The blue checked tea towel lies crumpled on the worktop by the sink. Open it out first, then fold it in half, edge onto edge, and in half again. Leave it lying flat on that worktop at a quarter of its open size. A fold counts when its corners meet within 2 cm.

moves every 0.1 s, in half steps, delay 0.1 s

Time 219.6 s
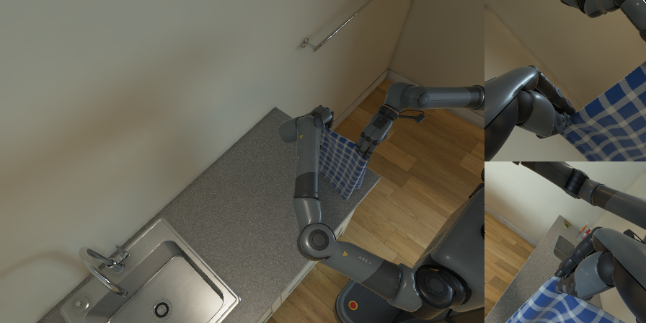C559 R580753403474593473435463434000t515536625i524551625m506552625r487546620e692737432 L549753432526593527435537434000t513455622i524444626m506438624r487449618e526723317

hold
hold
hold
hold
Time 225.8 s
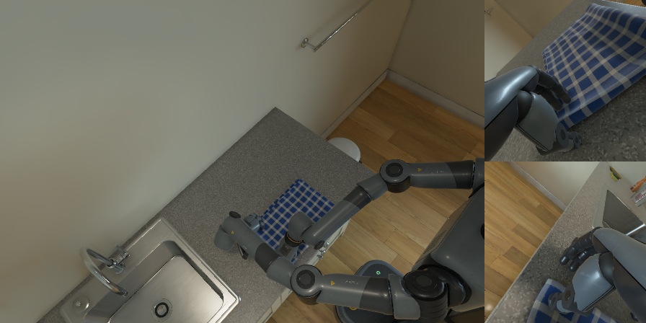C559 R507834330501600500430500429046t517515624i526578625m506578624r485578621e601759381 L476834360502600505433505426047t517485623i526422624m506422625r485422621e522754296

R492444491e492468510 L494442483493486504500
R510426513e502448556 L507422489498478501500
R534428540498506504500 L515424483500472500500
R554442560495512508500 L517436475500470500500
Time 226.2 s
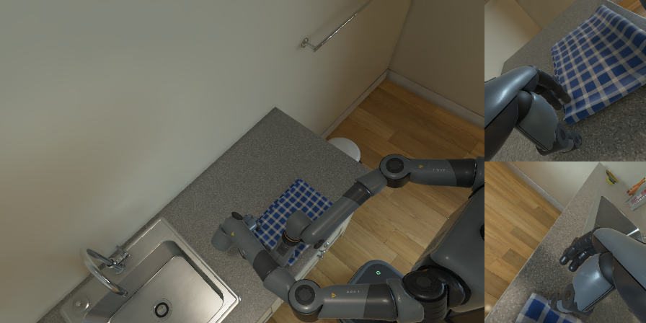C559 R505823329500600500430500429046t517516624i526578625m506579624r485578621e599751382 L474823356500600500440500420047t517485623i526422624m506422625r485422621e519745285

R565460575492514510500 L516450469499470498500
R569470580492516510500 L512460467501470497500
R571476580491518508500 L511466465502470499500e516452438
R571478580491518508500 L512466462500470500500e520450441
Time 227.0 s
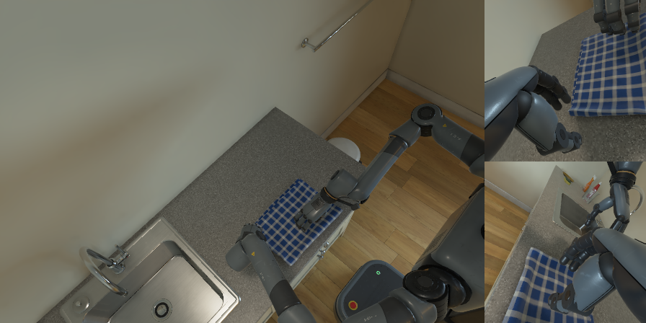C559 R534807364483598491416480449046t517516624i526578625m506578624r485578621e633744426 L480803341499600500485500401047t517485623i526422624m506422625r485422621e526725255

R566488586491514512500 L513472468501474497500
R563496590492512514500 L514478473499476498500
R558506593493510519500 L512484481500480500500
R554514594491510520500 L509490488500484500500
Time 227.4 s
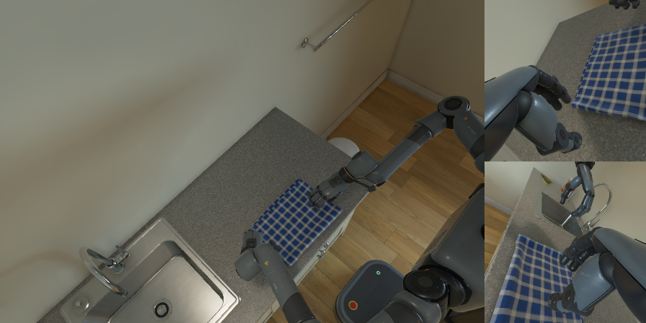C559 R547804382472595487414469460046t517516624i526578625m506578624r485578621e658747434 L483798334500600500505500400047t517485623i526422624m506422625r485422621e532719245

R553520597490508522500 L507492489500484500500
R552522595490508522500 L510492489500484500500
R551522598492508521500 L509492488500484500500
R552522595492508521500e556494488 L511492488500486500500
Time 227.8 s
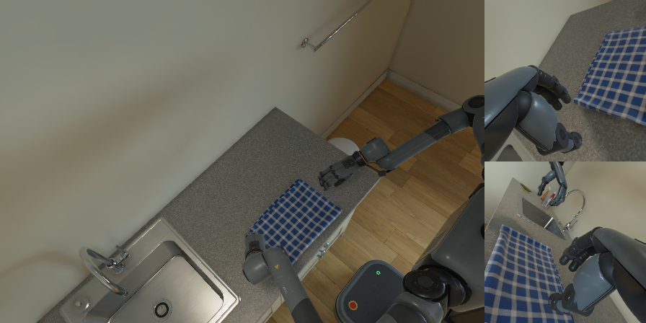C559 R558807403456588483418453468046t517516624i526578625m506578624r485578621e679747434 L485796332500600500517500401047t517485623i526422624m506422625r485422621e536716241

R553522597492508521500 L511494488500486500500
R553524597492508521500 L510494489500484500500
R550522596492508521500 L510492489499484498500
R546522585491508520500 L511492491500486500500
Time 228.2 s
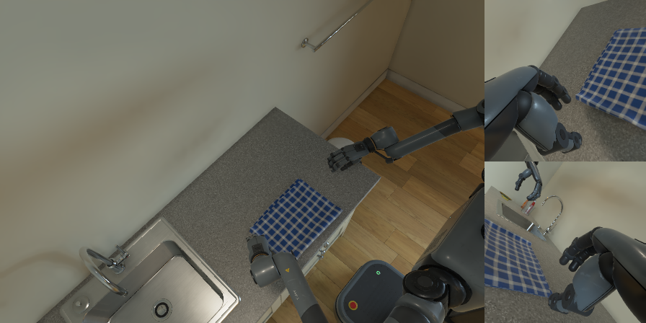C559 R569811424441578481425438475046t517516624i526578625m506578624r485578621e690746432 L488794329500600500529500404047t517485623i526422624m506422625r485422621e540714238

R537518567493506516500 L507494493500490500500
R526512545497504511500 L506498494500494500500
R511506521499502506500 L502498496500496500500
R501502506
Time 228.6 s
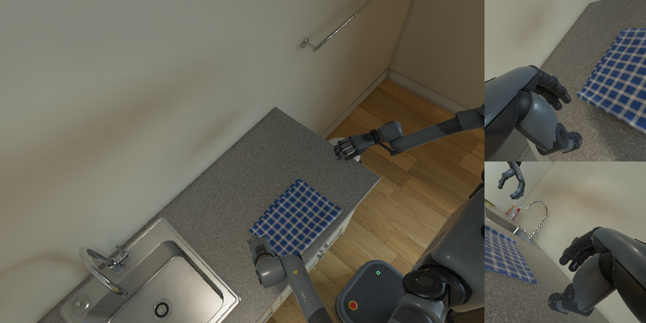C559 R576814437432571481432430480046t517516624i526578625m506578624r485578621e693748431 L490793328500600500535500406047t517485623i526422624m506422625r485422621e542712236

hold
hold
hold
hold
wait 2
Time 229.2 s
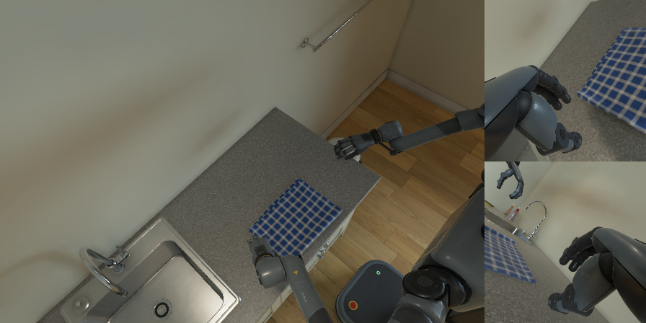C559 R576814437432571481432429481046t517516624i526578625m506578624r485578621e693748431 L489793328500600500535500406047t517485623i526422624m506422625r485422621e542712236

hold
hold
hold
hold
hold
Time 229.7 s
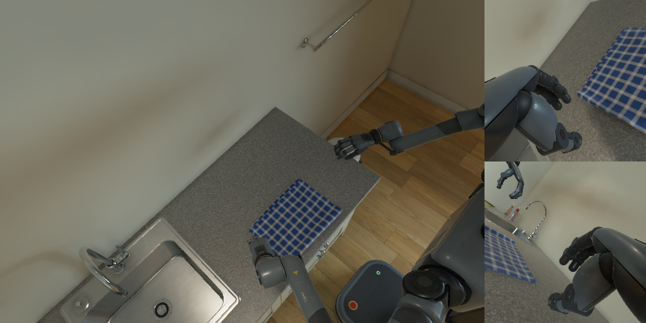C559 R576814437432571481432429481046t517516624i526578625m506578624r485578621e693748431 L489793328500600500535500406047t517485623i526422624m506422625r485422621e542712236

done
